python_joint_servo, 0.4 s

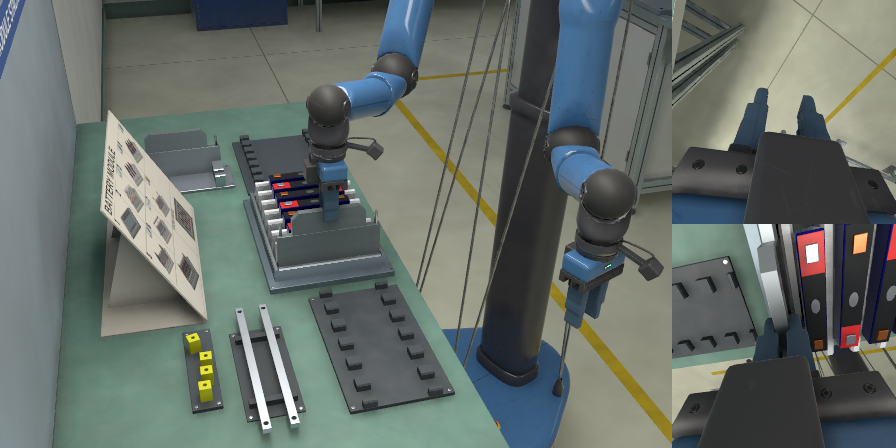R joints -29 23 83 0 -107 50, 510 25 134, 0 0 -100, -35 -94 0, 12. L joints 48 5 105 0 -111 -138, 335 497 118, 0 0 -100, -100 -1 0, 33. Torso joints 832. Base. Camera 1218 1067 895, -48 -70 -53, -82 57 0
right.servo_j([-0.512, 0.407, 1.450, -0.002, -1.860, 0.867])
right.gripper.move(0.012)
left.servo_j([0.838, 0.090, 1.841, 0.000, -1.931, -2.401])
left.gripper.move(0.033)
torso.move(0.832)
base.move(0.000, 0.000, 0.000)

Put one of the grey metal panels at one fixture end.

right.servo_j([-0.511, 0.392, 1.394, -0.002, -1.789, 0.867])
right.gripper.move(0.000)
left.servo_j([0.839, 0.088, 1.844, 0.001, -1.931, -2.402])
